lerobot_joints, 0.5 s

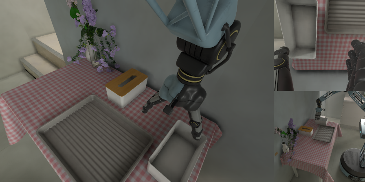R joints 23 51 11 77 -9 52 -100, 838 -231 181, 3 2 -100, 3 100 2, 152, tips 0 -93 176, 30 91 178, 0 90 178, -30 91 178. Torso joints 530. Camera 545 -284 550, 59 42 -69, 62 -78 6
{"j1.pos": 23.3, "j2.pos": 51.2, "j3.pos": 10.7, "j4.pos": 76.7, "j5.pos": -9.0, "j6.pos": 51.8, "j7.pos": -99.6, "grip.pos": 100, "thumb_x.pos": 0.0, "thumb_y.pos": -93.2, "thumb_z.pos": 175.9, "index_x.pos": 30.3, "index_y.pos": 90.5, "index_z.pos": 178.1, "middle_x.pos": 0.0, "middle_y.pos": 90.2, "middle_z.pos": 178.2, "ring_x.pos": -30.3, "ring_y.pos": 91.0, "ring_z.pos": 178.0, "t1.pos": 530.1}

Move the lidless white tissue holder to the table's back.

{"j1.pos": 28.7, "j2.pos": 52.5, "j3.pos": 10.5, "j4.pos": 78.0, "j5.pos": -9.6, "j6.pos": 49.0, "j7.pos": -104.0, "grip.pos": 100, "thumb_x.pos": 0.0, "thumb_y.pos": -93.1, "thumb_z.pos": 176.0, "index_x.pos": 30.3, "index_y.pos": 90.7, "index_z.pos": 178.1, "middle_x.pos": 0.0, "middle_y.pos": 91.0, "middle_z.pos": 178.5, "ring_x.pos": -30.3, "ring_y.pos": 90.9, "ring_z.pos": 178.0, "t1.pos": 530.1}
